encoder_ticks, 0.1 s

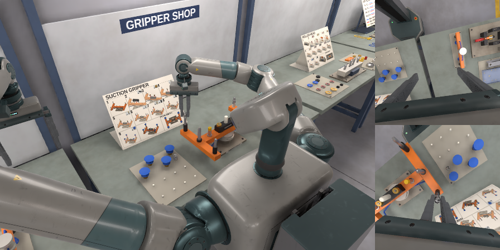R joints 98 29 -85 85 -84 100 -84, 672 -162 198, 0 0 -100, 63 77 0, 19. L joints -23 131 31 88 127 -92 18, 544 472 375, 0 0 -100, 0 100 0, 128. Torso joints 684. Base. Camera -194 397 887, 67 -44 -59, -56 -83 -2
3163,2380,1081,3010,1092,3181,1088,19,1786,3540,2399,3050,3495,1001,2256,128,684,0,0,2048

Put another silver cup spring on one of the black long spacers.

3157,2382,1079,3013,1087,3175,1087,0,1786,3540,2399,3050,3495,1001,2256,128,684,0,0,2048
